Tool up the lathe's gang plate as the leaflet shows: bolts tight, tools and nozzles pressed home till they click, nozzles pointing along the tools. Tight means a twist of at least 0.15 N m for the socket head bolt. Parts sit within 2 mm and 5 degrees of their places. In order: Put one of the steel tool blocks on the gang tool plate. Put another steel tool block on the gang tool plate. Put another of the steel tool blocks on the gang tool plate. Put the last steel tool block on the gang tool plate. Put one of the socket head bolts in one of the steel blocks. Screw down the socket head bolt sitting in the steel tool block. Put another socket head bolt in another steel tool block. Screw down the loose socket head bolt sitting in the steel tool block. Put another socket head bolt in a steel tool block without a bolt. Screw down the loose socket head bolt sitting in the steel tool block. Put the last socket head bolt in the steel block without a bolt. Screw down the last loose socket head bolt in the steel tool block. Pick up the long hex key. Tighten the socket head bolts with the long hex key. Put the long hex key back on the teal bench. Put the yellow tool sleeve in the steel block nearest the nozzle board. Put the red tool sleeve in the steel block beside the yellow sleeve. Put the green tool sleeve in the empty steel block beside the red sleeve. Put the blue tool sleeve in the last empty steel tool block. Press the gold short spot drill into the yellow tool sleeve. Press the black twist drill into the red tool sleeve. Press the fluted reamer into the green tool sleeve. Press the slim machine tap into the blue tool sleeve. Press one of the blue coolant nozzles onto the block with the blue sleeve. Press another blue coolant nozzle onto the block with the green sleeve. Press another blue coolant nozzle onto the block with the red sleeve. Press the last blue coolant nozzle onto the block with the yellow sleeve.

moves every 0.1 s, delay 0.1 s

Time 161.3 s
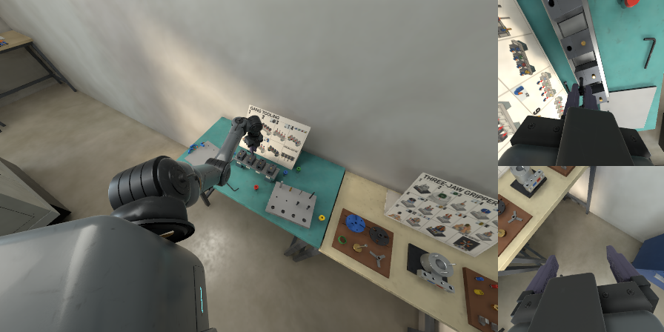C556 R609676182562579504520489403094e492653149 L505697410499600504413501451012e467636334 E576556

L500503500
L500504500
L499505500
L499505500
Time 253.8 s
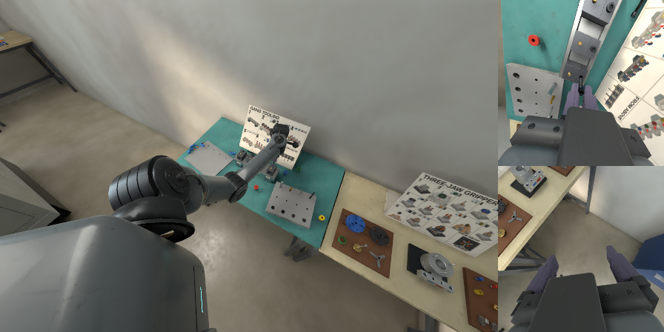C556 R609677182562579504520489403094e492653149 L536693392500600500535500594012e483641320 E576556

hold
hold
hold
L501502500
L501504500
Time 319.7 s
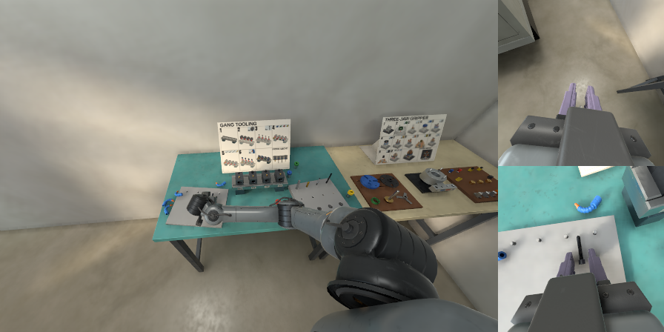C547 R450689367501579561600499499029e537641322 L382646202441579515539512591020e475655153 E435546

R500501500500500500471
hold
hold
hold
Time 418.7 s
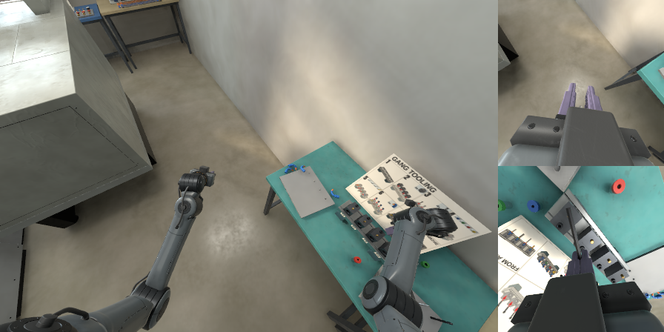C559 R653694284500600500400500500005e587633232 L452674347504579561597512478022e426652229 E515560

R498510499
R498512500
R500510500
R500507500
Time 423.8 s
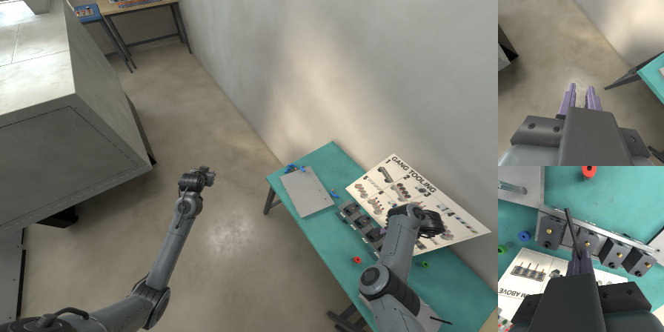C560 R656698283499600499413500549006e589626237 L456671346504579561597512478022e430649228 E515560

hold
hold
hold
R500502500501498500500
R500501499501494500500
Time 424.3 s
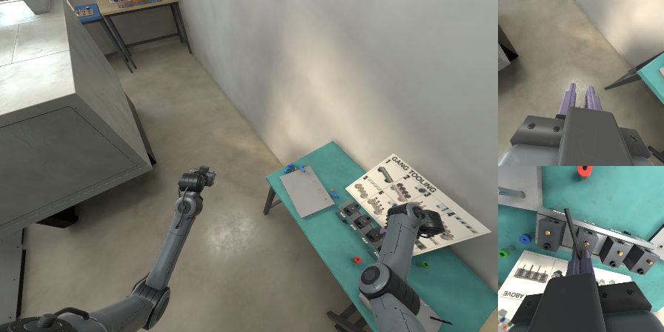C560 R656698283500600499415500552006e589626237 L456671346504579561597512478022e430649228 E515560

R500500499500492499500
R500499499500492500500
R500497500
R501493499
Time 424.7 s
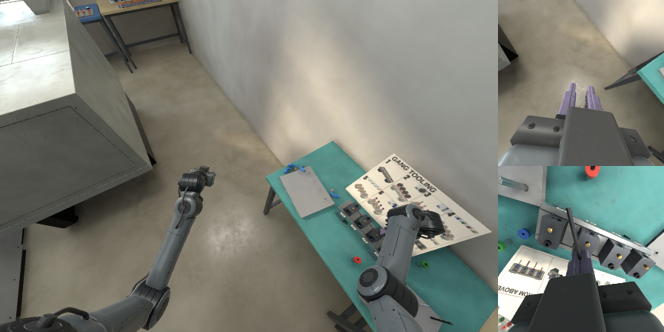C560 R656698282500600500410500543005e589627236 L456671346504579561597512478022e430649228 E515560

R504487494499499500500
R508483486499497500500
R516483473500496500500
R520487464500495500500
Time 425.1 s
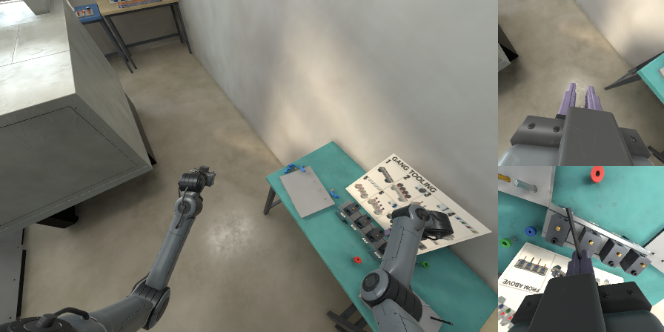C559 R654696281500600499408500540005e587631234 L451674347504579561597512478022e426652229 E515560

R517496471500495500500
R510503483
R504504493
R502502497
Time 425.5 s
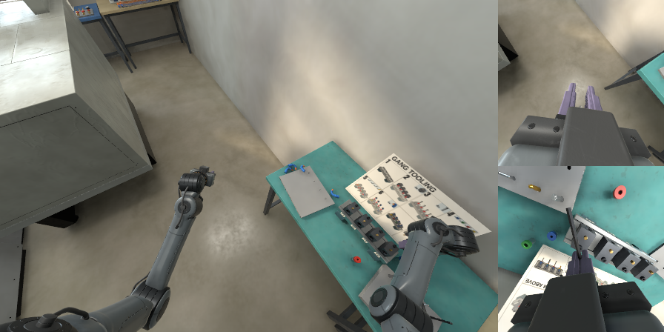C560 R665691268500600500406500535005e595631225 L456671346504579561597512478022e430649228 E515560

hold
R500500500500499500500
hold
hold
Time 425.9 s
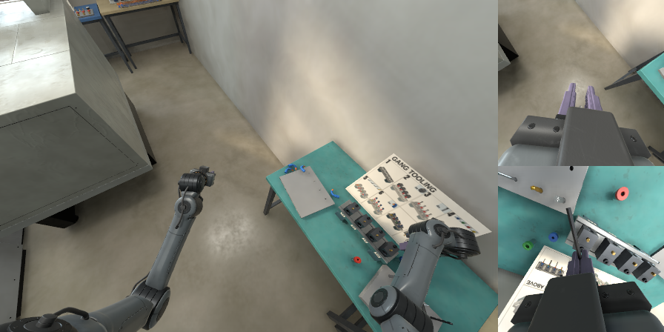C560 R665691267500600500406500534005e595631225 L456671346504579561597512478022e430649228 E515560

R501505501
R501509501
R500511501
R500511500
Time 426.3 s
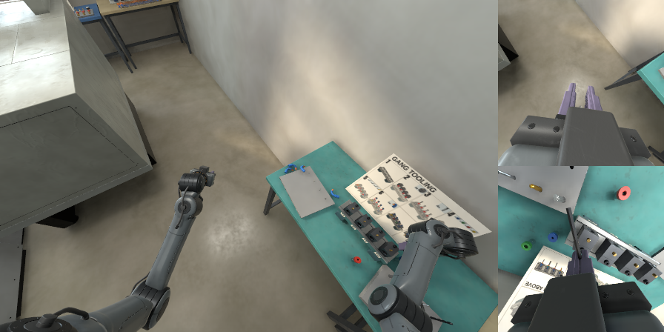C560 R666693267500600500406500534005e594630226 L456671346504579561597512478022e430649228 E515560

R500508500
R500505500
R500503500
R499503500
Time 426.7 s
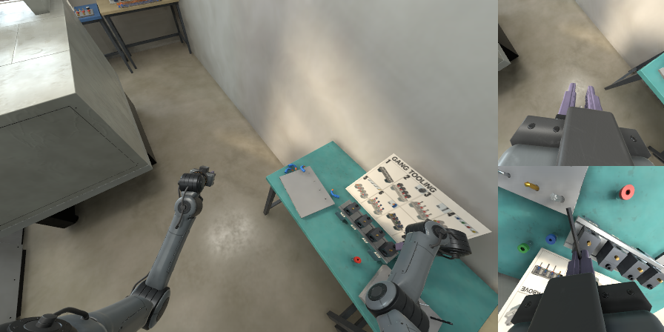C560 R666697267500600500406500534005e593630228 L456671346504579561597512478022e430649228 E515560

R499503500
hold
R499502499
R499503499
hold
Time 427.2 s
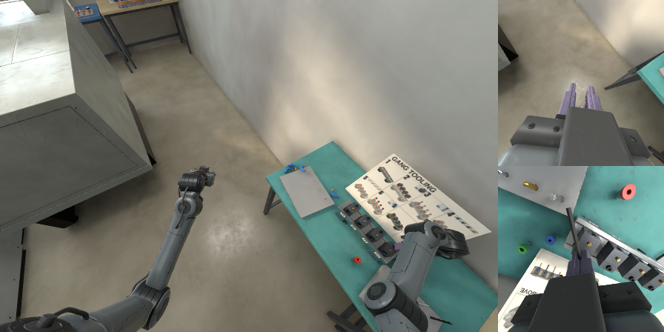C559 R661701269500600500406500533005e588633229 L452674347504579561597512478022e426652229 E515560

hold
R498503500500502500500
R498504501500504500500
R497504501500504501500
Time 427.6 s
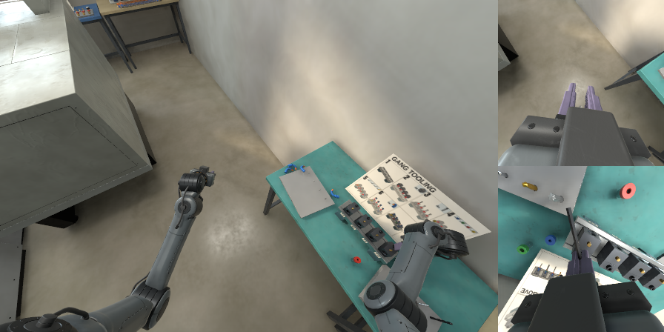C559 R661701269501600500406501535005e588634229 L452674347504579561597512478022e426652229 E515560

R496503501500504501500
R496501500500504501500
R495501499500504501500
R495501498500504501500
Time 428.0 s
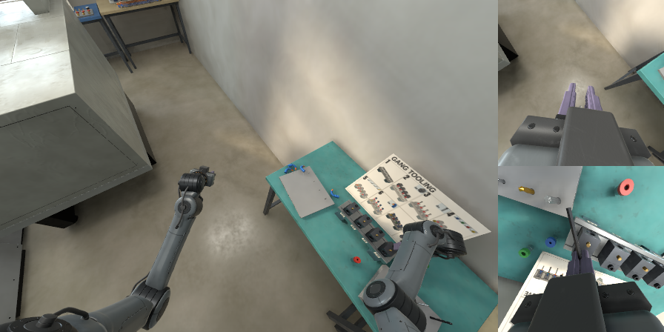C560 R665699267501600500409501541005e592630229 L456671346504579561597512478022e430649228 E515560

R496501498500504502500
R496501497499504502500
R497501496499504502500
R498502496499504502500
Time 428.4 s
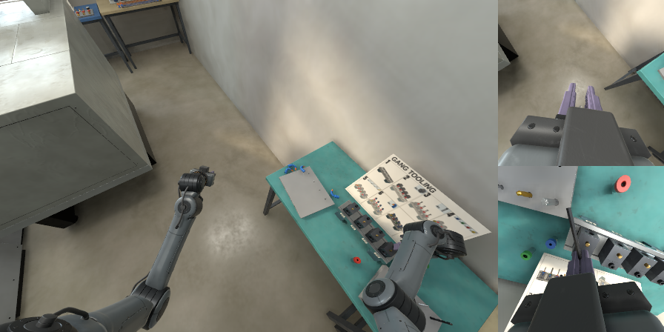C559 R661702269501600500411501546005e588633230 L452674347504579561597512478022e426652229 E515560

R499502497499504501500e502500498
R499502497499504501500
R500502498499504501500
R500502499499504501500
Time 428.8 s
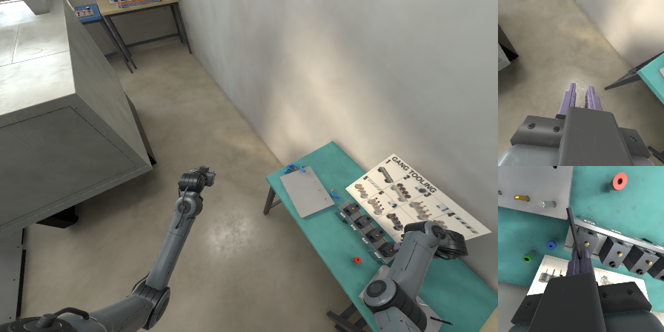C559 R661702269500600501414500551005e588633230 L452674347504579561597512478022e426652229 E515560

R500501499499504500500
R500500500500504500500
R499500501500504500500
R498500501500504500500
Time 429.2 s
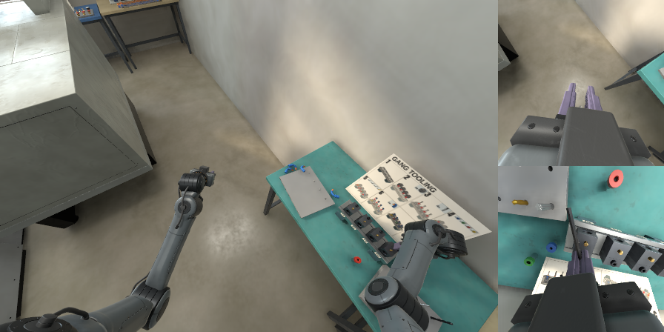C559 R661702269500600500417500556005e589632232 L452674347504579561597512478022e426652229 E515560

R498500501500504500500
R498500501
hold
hold
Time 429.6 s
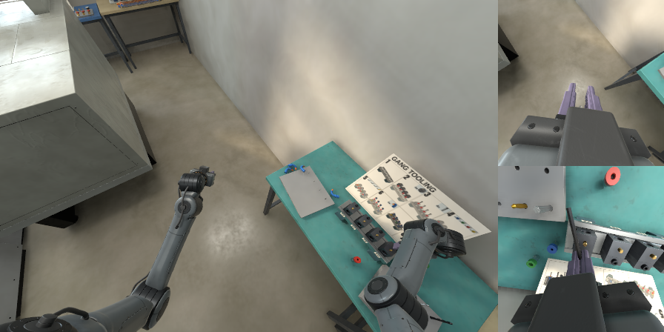C560 R665699267500600500420500560005e593629231 L456671346504579561597512478022e430649228 E515560

R499500501500506501500
R499500501500511501500
R499500501500513500500
R499500501500513500500
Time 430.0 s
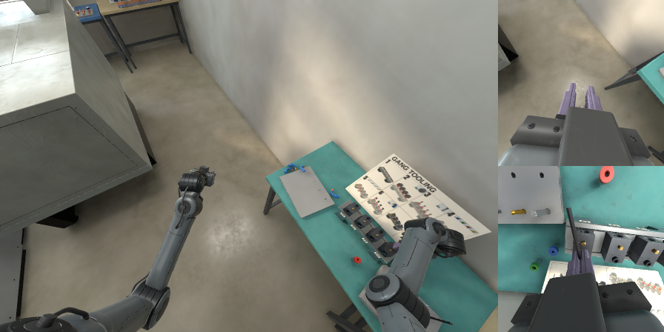C559 R661702269500600499427500568005e589631233 L452674347504579561597512478022e426652229 E515560

R499500501501513500500
R499500501501514500500
R499500501500514500500
R499500501500513500500
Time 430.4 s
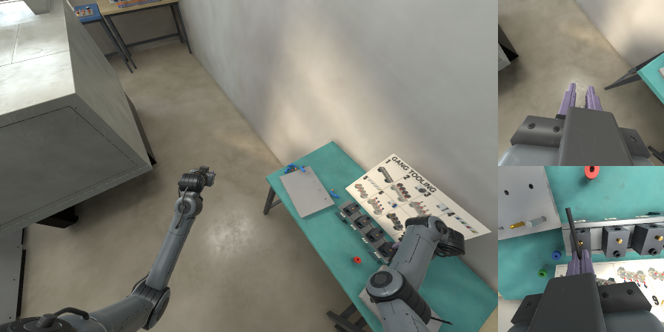C560 R665699268500600500442500581005e594626234 L456671346504579561597512478022e430649228 E515560

R499500501500510500500
R499500501500507499500
R499500501500506499500
R499500501501506500500
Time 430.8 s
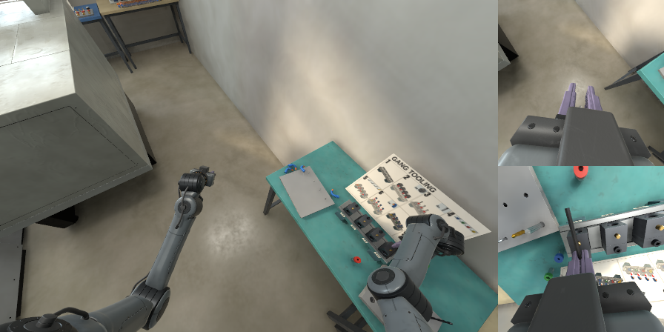C560 R665699268500600499452500588005e594624236 L456671346504579561597512478022e430649228 E515560

R499500501501506500500
R499500501500506499500
R499500501500506499500
R499500501500505499500
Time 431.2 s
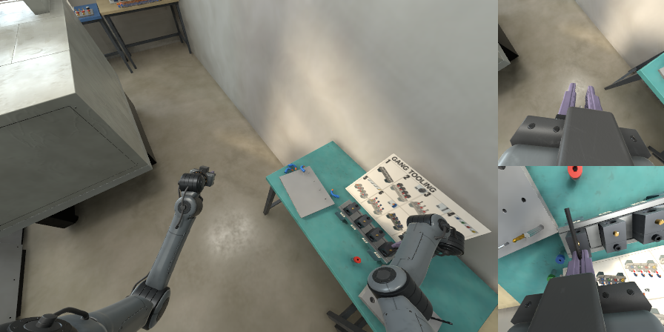C560 R665699268500600500458500591006e594624237 L456671346504579561597512478022e430649228 E515560

R499500501500505500500
R499500501500506500500
R499500501500507499500
R499500501500507499500
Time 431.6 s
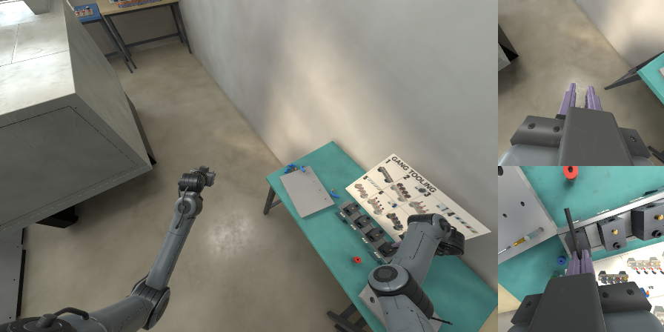C560 R665699268499600500464500593006e594623237 L456671346504579561597512478022e430649228 E515560

R499500501500506499500
R499500501500506499500
R500500500500499500500
hold
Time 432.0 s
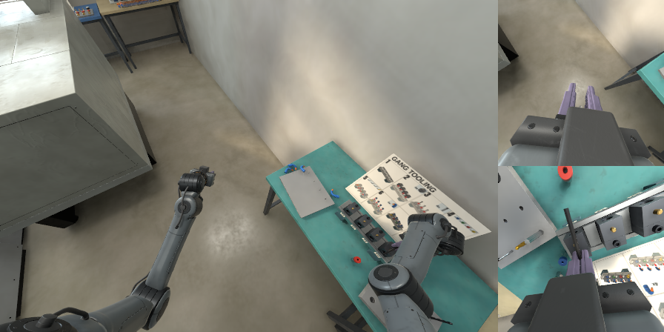C560 R665699268499600500469500595006e594622238 L456671346504579561597512478022e430649228 E515560

hold
hold
hold
R499500501500505500500
R499501501500510499500
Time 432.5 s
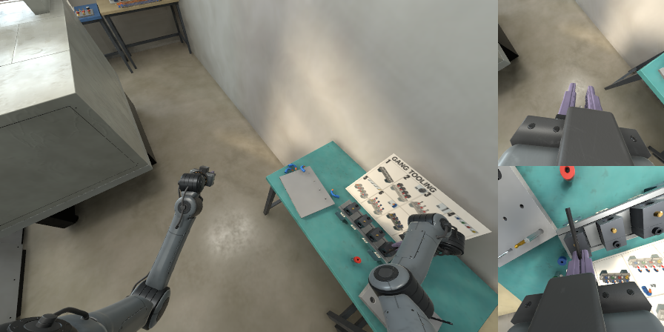C560 R665699268499600500467500594005e594623238 L456671346504579561597512478022e430649228 E515560

hold
hold
R499500500500499499500 L500500500500500500512
R500500500500494500500 L502500501501501501500
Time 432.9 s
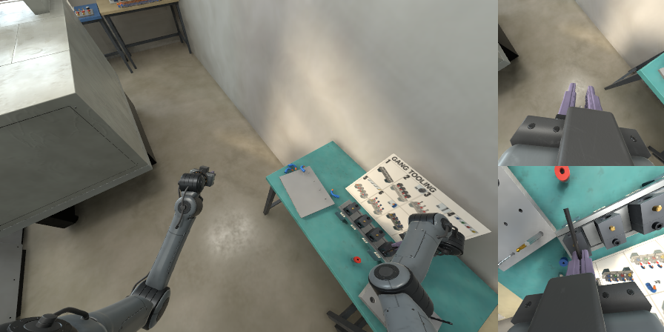C560 R665699268500600500472500596006e594622238 L456671346504579561597512478022e430649228 E515560

R500500500500492500500 L511501505503507503500
R500499499500493500500 L523502511506514506500
R500496500500496500500 L534502515509520509500
R499492501500498500500 L538502516511523511500
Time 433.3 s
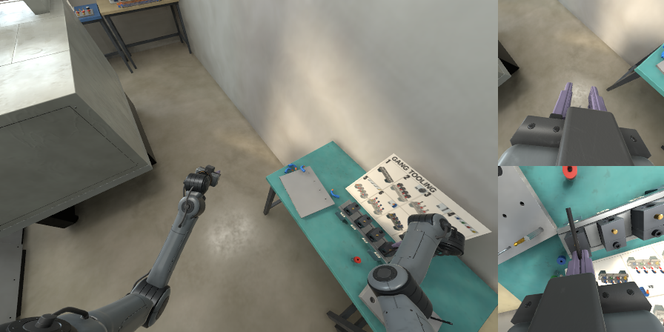C560 R665698268500600500463500593005e594623237 L463671349508575565591520465034e430649229 E515560

R495488506500497500500e499503497 L540503515511524511500
R489486514500494501500e497506495 L541503514512524510500
R479491527501489501500e492509496 L543502512512524510500
R470497537502485501500e485510499 L544502509512524510500
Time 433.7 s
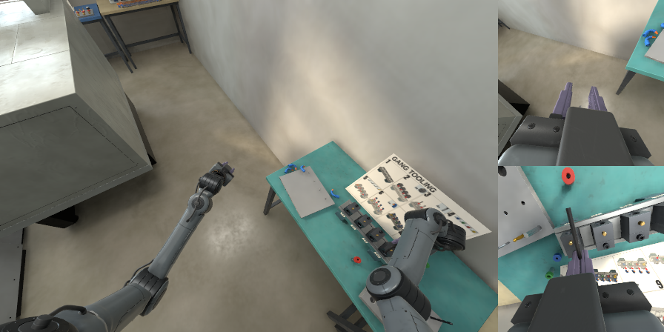C560 R661693273500600500456500590005e593624236 L481673356522566572569542441034e427648236 E515560

R465499541502483502500e482507504 L545501507513524509500
R465498540502483502500 L546501503514525508500
R465497539503484501500 L547501499514524507500
R466496537503485501500 L547501497514524507500
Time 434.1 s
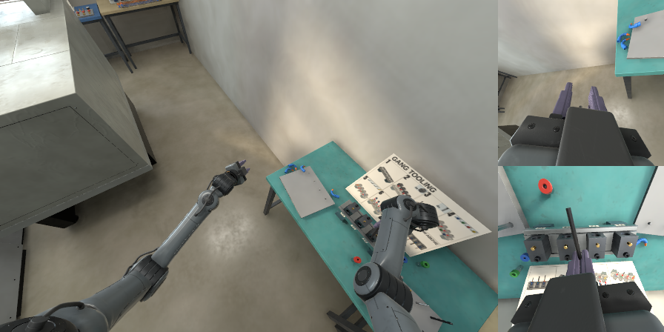C559 R642696292497600502434496575005e582630240 L497677360540555573538563432034e421649245 E515560

R473496528502488501500 L547500494515524507500
R480496521501490500500 L547499491516524506500
R477496522501490500500 L547500487516523504500
R470495527502488501500 L543500485515522503500
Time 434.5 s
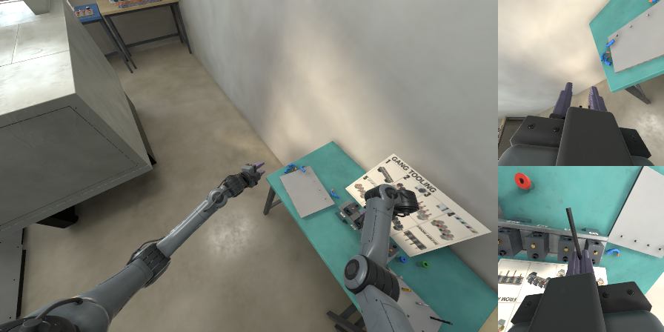C559 R630694304496600504422494562005e576629244 L518677356561544567507580441034e422646253 E515560

R464493531503485501500 L534499486512518502500
R461491532503484500500 L526498488510514502500
R458490532503484500500e482499508 L528498484512516501500e507497508
R458489532503484500500e482498507 L534499478515519500500
